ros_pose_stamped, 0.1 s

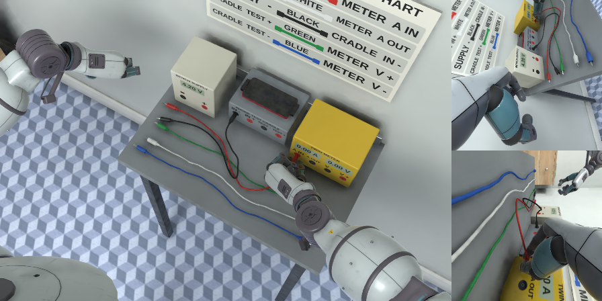R 711 -118 43, 82 4 -57, -1 100 5, 0, tips 22 46 153, 25 71 154, 9 55 80. L 678 395 141, 43 24 -87, -49 87 0, 19, tips 24 -30 133, 26 -85 135, 9 -54 93. Base. Camera 156 -221 1290, 36 20 -91, 49 -87 0
right_pose: {position: {x: 0.7112, y: -0.1183, z: 0.0434}, orientation: {x: 0.006, y: 0.885, z: 0.024, w: 0.465}}
right_gripper: {position: 0.0000}
right_thumb: {thumb_x: 0.0224, thumb_y: 0.0457, thumb_z: 0.1529}
right_index: {index_x: 0.0245, index_y: 0.0709, index_z: 0.1541}
right_middle: {middle_x: 0.0086, middle_y: 0.0551, middle_z: 0.0796}
left_pose: {position: {x: 0.6777, y: 0.3953, z: 0.1405}, orientation: {x: -0.245, y: 0.935, z: 0.066, w: 0.248}}
left_gripper: {position: 0.0191}
left_thumb: {thumb_x: 0.0240, thumb_y: -0.0303, thumb_z: 0.1333}
left_index: {index_x: 0.0256, index_y: -0.0851, index_z: 0.1347}
left_middle: {middle_x: 0.0088, middle_y: -0.0544, middle_z: 0.0930}
base: {forward: 0.0000, left: 0.0000, turn_left: 0.000}

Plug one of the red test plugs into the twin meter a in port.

right_pose: {position: {x: 0.7175, y: -0.1190, z: 0.0444}, orientation: {x: 0.007, y: 0.884, z: 0.023, w: 0.467}}
right_thumb: {thumb_x: 0.0234, thumb_y: 0.0619, thumb_z: 0.1477}
right_index: {index_x: 0.0271, index_y: 0.0562, index_z: 0.1490}
right_middle: {middle_x: 0.0086, middle_y: 0.0551, middle_z: 0.0794}
left_pose: {position: {x: 0.6783, y: 0.3953, z: 0.1400}, orientation: {x: -0.245, y: 0.935, z: 0.066, w: 0.248}}
left_gripper: {position: 0.0193}
left_thumb: {thumb_x: 0.0239, thumb_y: -0.0302, thumb_z: 0.1333}
left_index: {index_x: 0.0256, index_y: -0.0852, index_z: 0.1347}
left_middle: {middle_x: 0.0088, middle_y: -0.0545, middle_z: 0.0931}
base: {forward: 0.0001, left: 0.0000, turn_left: 0.000}
